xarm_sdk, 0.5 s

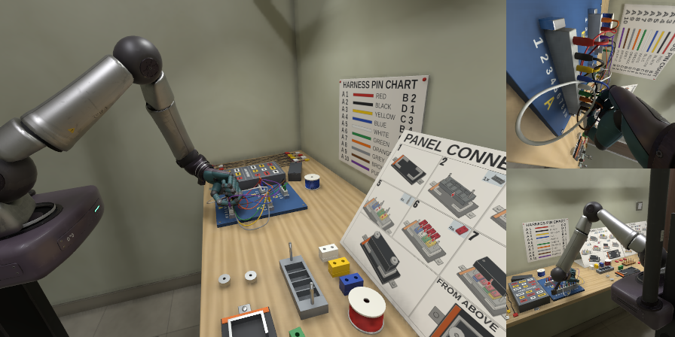R 485 145 56, 0 -83 -56, 100 0 0, 0, tips 16 38 106, 19 54 108, 6 45 63, -10 43 56, -22 42 51. Base. Camera 482 -495 405, 13 93 -35, 98 -18 -12
arm.set_servo_cartesian([485.0, 145.4, 55.9, 179.8, 56.0, 90.0])
arm.set_gripper_position(0)
arm.move_thumb(16.2, 38.2, 106.2)
arm.move_index(18.7, 54.2, 108.4)
arm.move_middle(6.3, 45.0, 62.9)
arm.move_ring(-10.0, 43.3, 55.6)
arm.move_little(-22.0, 41.6, 50.6)
base.move(0.0, 0.0, 0.0)

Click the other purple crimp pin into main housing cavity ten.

arm.set_servo_cartesian([484.5, 145.9, 55.3, 180.0, 56.1, 90.2])
arm.move_thumb(20.2, 56.2, 94.2)
arm.move_index(22.7, 36.2, 95.4)
arm.move_middle(6.3, 45.0, 63.6)
arm.move_ring(-10.2, 42.7, 56.0)
arm.move_little(-21.7, 41.7, 51.2)
base.move(-0.1, 0.1, 0.0)
